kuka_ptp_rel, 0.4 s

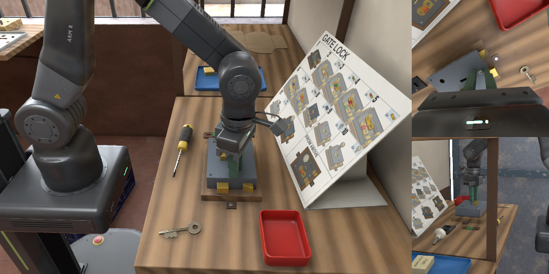R joints -2 30 101 -1 47 -154, 476 -54 70, 2 -1 -100, -41 -91 0, 18. Torso joints 454. Camera 436 -558 537, -4 80 -60, 100 4 -1

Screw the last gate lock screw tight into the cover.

PTP_REL {A1 0.02, A2 0.02, A3 -0.04, A4 0.22, A5 0.13, A6 -10.33}
GRIP(0.4)
